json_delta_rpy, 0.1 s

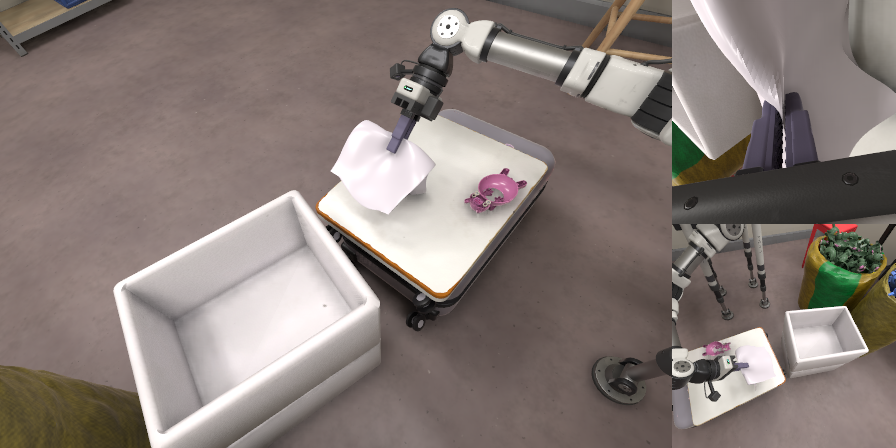R 722 -137 383, 1 70 -72, -2 -72 -70, 5. Camera 405 296 897, 45 -35 -82, -73 -68 -11

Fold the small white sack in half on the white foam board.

{"arm": {"grip": 0.04}}
